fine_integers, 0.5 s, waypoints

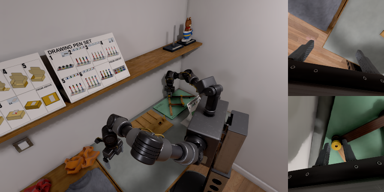R 545 -627 64, 0 0 -100, -97 -24 0, 33. L 447 448 360, 0 0 -100, 0 -100 0, 110. Base. Camera 7 826 1201, 42 -69 -59, -87 -49 -4
54454,-62659,6418,24683,-19394,-18,3281,44681,44809,36040,31414,-2,0,11000,0,0,0

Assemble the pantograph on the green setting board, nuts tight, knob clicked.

54397,-62697,6294,24629,-19453,-28,2681,44644,44804,36066,31416,6,-2,11000,-4,0,1
